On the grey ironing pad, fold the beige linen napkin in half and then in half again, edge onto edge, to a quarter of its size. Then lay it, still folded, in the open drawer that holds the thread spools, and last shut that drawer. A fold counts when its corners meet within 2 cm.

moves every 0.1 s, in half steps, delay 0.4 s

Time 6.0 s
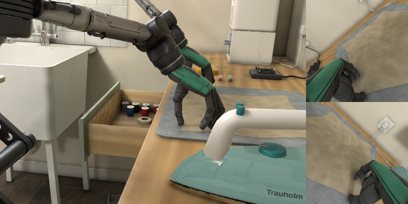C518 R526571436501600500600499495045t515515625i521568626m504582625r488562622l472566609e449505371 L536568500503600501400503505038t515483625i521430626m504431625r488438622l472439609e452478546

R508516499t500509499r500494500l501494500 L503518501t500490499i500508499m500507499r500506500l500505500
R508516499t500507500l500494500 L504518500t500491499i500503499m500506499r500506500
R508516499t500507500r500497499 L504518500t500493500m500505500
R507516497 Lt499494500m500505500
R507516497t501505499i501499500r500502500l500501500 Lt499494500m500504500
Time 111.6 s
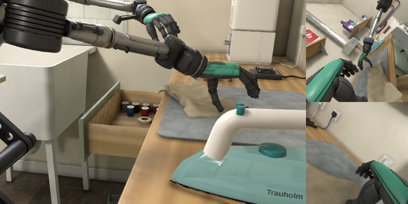C518 R555565462545589508588454516073t515503624i521591626m504591625r488591622l473592608e452514396 L510539532543579456478557580068t515494624i521412625m504412625r488411621l472410609e406504577

L507492467506510498500
L506494464504510499500
L505496462502510499500e523502493
L505498462500510500500e525502493
L505500462500510500500e524502491
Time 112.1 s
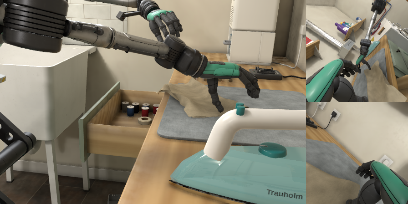C518 R555565462545589508588454516073t515503624i521591626m504591625r488591622l473592608e452514396 L512537526541581458485551584068t515494624i521412625m504412625r488411621l472410609e410502577

Re498502501 L506500464497510499500e521522492
L503504467496508500500e516534492
L501508468494508500500e514542492
L500510466490506502500e514548492
L500512472490504502500e508552493
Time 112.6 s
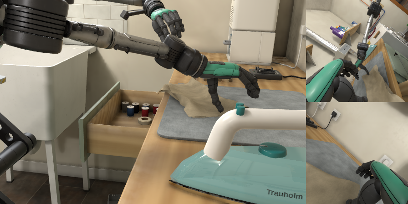C518 R555565462545589508588454516073t515503624i521591626m504591625r488591622l473592608e452514396 L513536517538581456493550586068t515494624i521412625m504412625r488411621l472410609e416501575

Rt499497500 L499510481490502502500e500548494
L498506494489498500500e494538496
L497506503489496500500e490532497
Rt499498500 L497510510492494501500e487532499
L498510518493494503500e482532498
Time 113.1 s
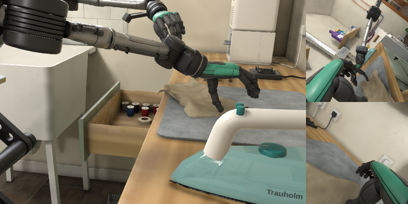C518 R555565462545589508588454516072t515503624i521591626m504591625r488591622l473592608e452515396 L514537509535580452498552585068t515494624i521412625m504412625r488411621l472410609e420509574

L498512524493492503500e480530499
Rt500497499 L497510531494490502500e477526500
L494512534496490501500e475524501
L493512537496490501500e472522500
L494512541497488503500e472518500
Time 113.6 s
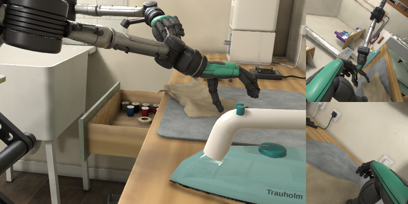C518 R555565462545589508588454516072t515503625i521591626m504591625r488591622l473592608e452514396 L513539510536576446495559581068t515494624i521412625m504412625r488411621l472410609e417518573

L493510543499488503500
L490510542499488503500
L490508542499490503500
L491508540501490502500
L491506538503490501500e477502502
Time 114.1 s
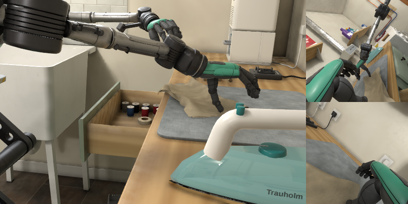C518 R555565462545589508588454516073t515503624i521591626m504591625r488591622l473592608e452514396 L512542518540574446487563577068t515494624i521412625m504412625r488411621l472410609e410524573

L490506531501492502500e478498504
L491504527501494502500e484496504
L493504522503494501500
Rt500497500 L496502517503496501500
L498502511
